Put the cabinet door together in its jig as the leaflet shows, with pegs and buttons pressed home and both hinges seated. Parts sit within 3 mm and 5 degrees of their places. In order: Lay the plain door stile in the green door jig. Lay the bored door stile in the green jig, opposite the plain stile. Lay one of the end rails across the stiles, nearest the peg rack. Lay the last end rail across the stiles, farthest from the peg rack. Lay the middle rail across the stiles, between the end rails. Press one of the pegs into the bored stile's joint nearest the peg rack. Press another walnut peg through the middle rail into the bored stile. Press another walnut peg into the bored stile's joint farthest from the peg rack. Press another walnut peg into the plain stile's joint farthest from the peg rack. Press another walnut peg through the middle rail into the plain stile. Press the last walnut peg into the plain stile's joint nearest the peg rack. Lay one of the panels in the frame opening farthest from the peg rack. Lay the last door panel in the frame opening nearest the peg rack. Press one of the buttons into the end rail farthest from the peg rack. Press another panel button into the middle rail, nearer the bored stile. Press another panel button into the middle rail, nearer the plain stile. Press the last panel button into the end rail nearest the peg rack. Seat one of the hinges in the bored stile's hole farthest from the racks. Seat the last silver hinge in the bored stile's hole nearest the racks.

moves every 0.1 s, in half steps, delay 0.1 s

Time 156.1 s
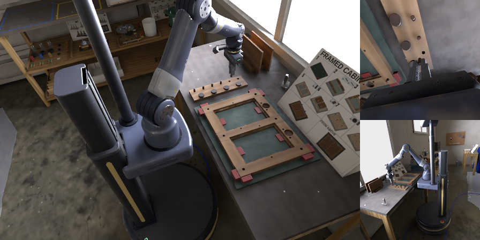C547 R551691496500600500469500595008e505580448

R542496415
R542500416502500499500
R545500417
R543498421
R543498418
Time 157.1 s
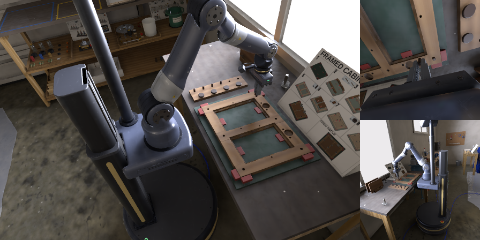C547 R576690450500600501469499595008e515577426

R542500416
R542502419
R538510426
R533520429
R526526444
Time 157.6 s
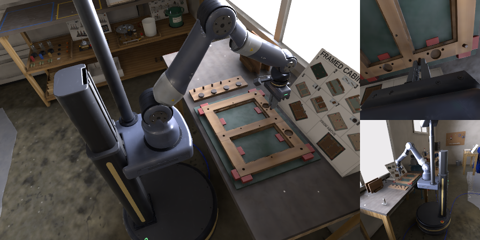C547 R586694429500600501469499595008e522580417

R517524465
R507514484
hold
hold
hold
hold
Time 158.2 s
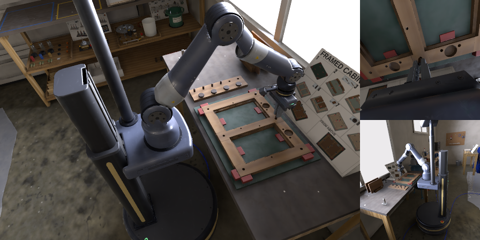C547 R588696426500600501469499595008e525582415

hold
R498500501
hold
hold
R498498501
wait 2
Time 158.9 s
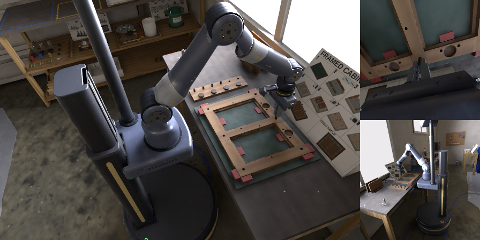C547 R588697427500600501469499595008e525582415

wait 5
R499502498
R501504497498500501500
R502506499
R500506500
R500506500
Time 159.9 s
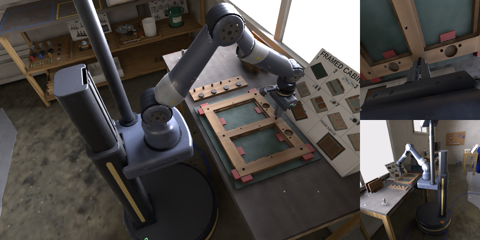C547 R588698427500600500469500595008e526583416

R499504498
R499504498
R499506498
R500510500
R499498498
hold
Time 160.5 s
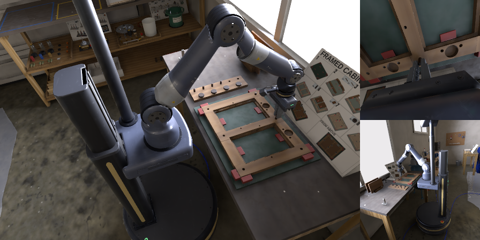C547 R588698427500600500469500595008e526584416

R499500498
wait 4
R498500501
R497500502
hold
R499502498
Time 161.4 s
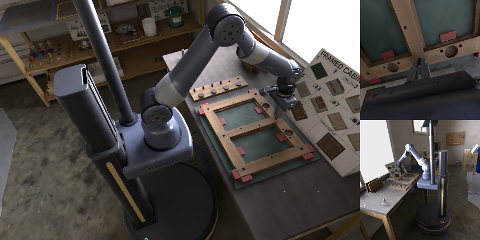C547 R588699427500600500469500595008e526584416

R499504498
R499504498
R498502501
R500502500
R499502498
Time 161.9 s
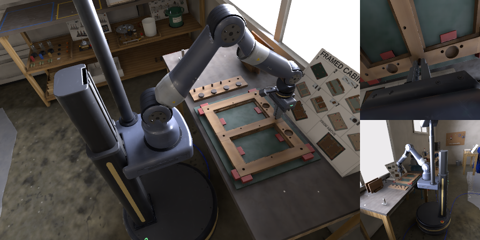C547 R588700427500600500469500595008e527584416

R499504498
hold
R498504501
hold
R499504498
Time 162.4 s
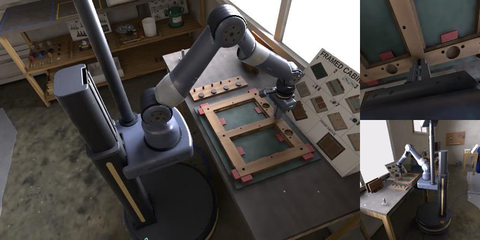C547 R588701427500600500469500595008e527585416

R499504498
R497504499
R497506499
R497506499
R497508499
R499498498
hold
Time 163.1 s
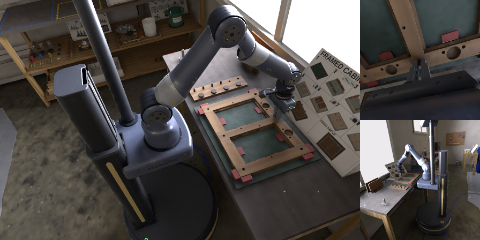C547 R588701427500600500469500595008e527585416

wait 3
R498498501
R497500499
R497506499
R497512499
R497518499
R497520499
R497522499
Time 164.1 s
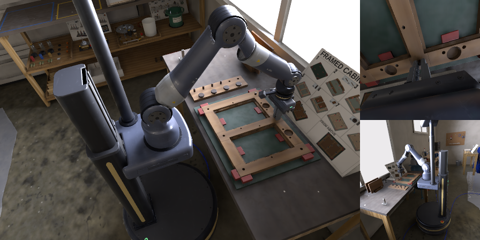C547 R588703427500600500469500595008e528586416

R497520499
R497522499
R497524499
R497526499
hold
R497528499
hold
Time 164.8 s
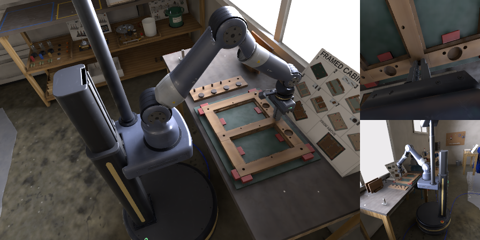C547 R588703427500600500469500595008e528586416

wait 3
R500508500
R497514499
R497512499
R497508499
R497504499
R497502499
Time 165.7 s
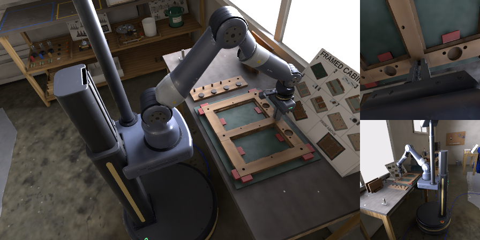C547 R588703427500600500469500595008e528586416

R497500499
hold
hold
R497500499500500500522
hold
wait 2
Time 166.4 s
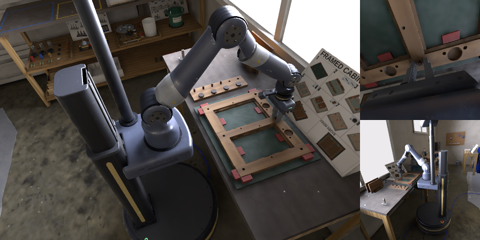C547 R588703427500600500469500595029e528586416

hold
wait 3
R499480498
R496458500
R483448519
R468452541
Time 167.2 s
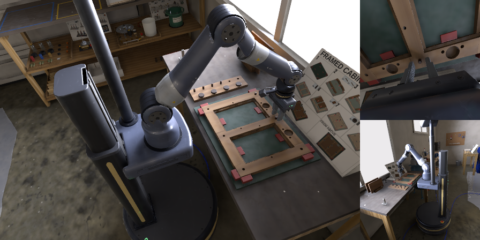C547 R587697427500600500469500595030e524582416

R454472558
R447490569
R445502574
R444500575
R445500574
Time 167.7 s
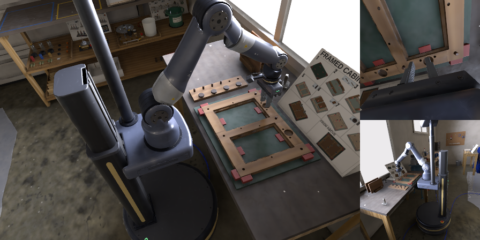C547 R575693445500600500469501595030e515577425

R445498574
R444498573
R442498572
R443498574
R444498573
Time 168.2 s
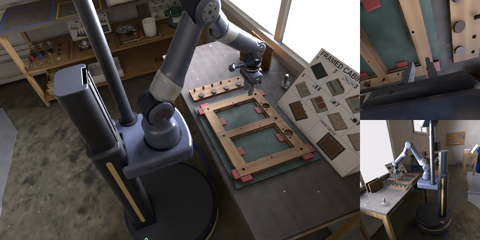C547 R560692466500600499469501595030e507575434

R444500573
R444500575
R446500572
R446502567
R446516567
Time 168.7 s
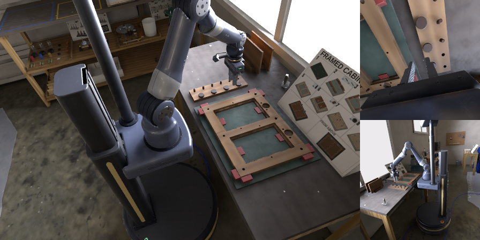C547 R545692486500600499469501595030e501576444

R454530560
R465534545
R480530525
R492516509
hold
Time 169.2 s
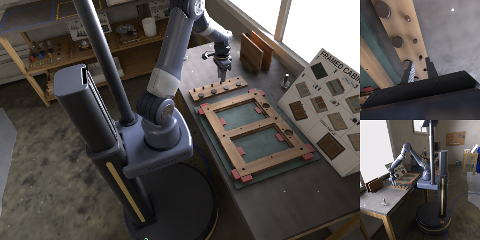C547 R536700499500600499469501595030e500581452

R499498498
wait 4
R500498496
hold
hold
R501500497
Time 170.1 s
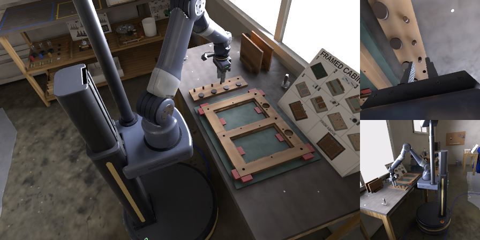C547 R536700498500600500469500595030e500580452

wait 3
R499498498
hold
hold
R499500498
R499504498
R499508498
R499510498
R499512498
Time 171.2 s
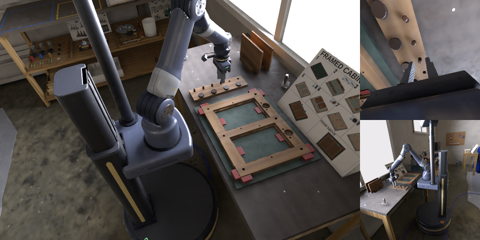C547 R536702499500600500469500595030e501581453

R499512498
R499508498
R499504498
hold
hold
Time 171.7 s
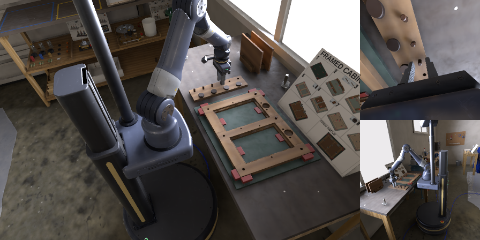C547 R536704499500600500469500595030e501582454

hold
R501500497500500500470
hold
hold
hold
hold
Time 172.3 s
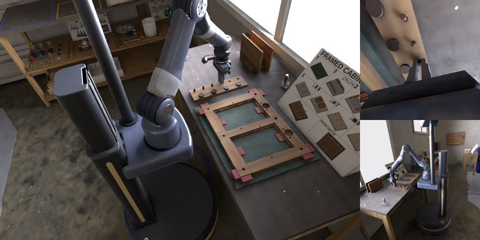C547 R536704499500600500469500595008e502583454

hold
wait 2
R499476498
R500452496
R507434484
R517432470
